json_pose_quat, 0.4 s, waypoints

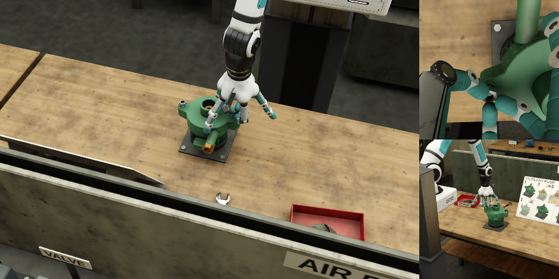R 478 -118 132, 0 0 -100, -84 -54 0, 13, tips 0 -14 132, 89 -29 145, 9 12 133, -8 12 133, -94 -31 143. Base. Camera 1366 54 1090, -62 -17 -76, -27 96 1
{"arm": {"position": [0.478, -0.118, 0.132], "rotation": [0.001, 0.877, -0.480, -0.001], "gripper": 0.013, "thumb": [0.000, -0.014, 0.132], "index": [0.089, -0.029, 0.145], "middle": [0.009, 0.012, 0.133], "ring": [-0.008, 0.012, 0.133], "little": [-0.094, -0.031, 0.143]}, "base": [0.000, 0.000, 0.000]}

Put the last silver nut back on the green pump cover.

{"arm": {"position": [0.479, -0.118, 0.130], "rotation": [0.001, 0.851, -0.526, -0.002], "gripper": 0.012, "thumb": [0.000, -0.014, 0.131], "index": [0.090, -0.030, 0.144], "middle": [0.009, 0.012, 0.132], "ring": [-0.008, 0.012, 0.132], "little": [-0.095, -0.031, 0.143]}}
